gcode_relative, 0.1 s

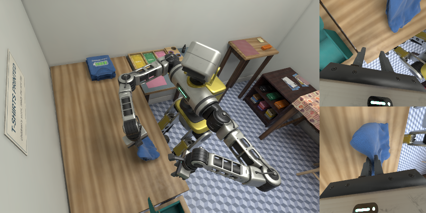R 394 84 133, -23 -2 -97, -97 -8 23, 9. L 304 296 173, 16 -20 -97, -77 -64 0, 40. Base. Camera 626 462 1028, -40 -48 -78, -86 48 15

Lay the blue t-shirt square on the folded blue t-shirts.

T1 G91 G1 X-3.5 Y-0.8 Z6.8 A0.0 B-0.7 C0.4 S5.3
